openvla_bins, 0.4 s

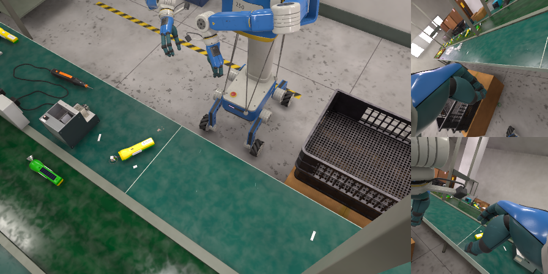R -130 -371 1380, 31 85 42, -33 51 -79, 64, tips 15 8 125, 21 87 125, 4 86 125. L 43 -271 1396, 5 51 86, -42 -77 48, 0, tips 13 -45 123, 20 -50 125, 5 -50 124. Base. Camera 2023, -5 -51 -86

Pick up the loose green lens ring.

128 128 128 128 128 128 171 128 128 128 128 128 128 128 128 128 128 128 128 128 128 128 0 128 128 128 128 128 128 128 128 128 131 124 151
